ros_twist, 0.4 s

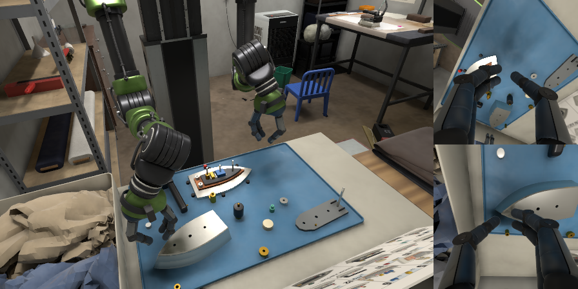R 577 -240 900, 0 3 -100, -19 98 3, 18, tips 0 -18 146, 12 17 147, -12 17 147. L 412 133 965, -4 -1 -100, 85 52 -4, 15, tips 0 17 146, 12 -15 146, -12 -15 147. Base. Camera 975 -219 1419, -76 26 -59, 36 93 -4

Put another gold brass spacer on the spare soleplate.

right_twist: {linear: {x: 0.180, y: 0.024, z: -0.089}, angular: {x: 0.04, y: 0.02, z: -0.91}}
right_gripper: {position: 0.019}
right_thumb: {thumb_x: 0.000, thumb_y: 0.000, thumb_z: 0.000}
right_index: {index_x: 0.000, index_y: 0.000, index_z: 0.000}
right_middle: {middle_x: 0.000, middle_y: 0.000, middle_z: 0.000}
left_twist: {linear: {x: 0.024, y: 0.214, z: 0.018}, angular: {x: -0.01, y: -0.08, z: 0.16}}
left_gripper: {position: 0.015}
left_thumb: {thumb_x: 0.000, thumb_y: 0.000, thumb_z: 0.000}
left_index: {index_x: 0.000, index_y: 0.000, index_z: 0.000}
left_middle: {middle_x: 0.000, middle_y: 0.000, middle_z: 0.000}
cmd_vel: {linear: {x: 0.000, y: 0.000}, angular: {z: 0.000}}
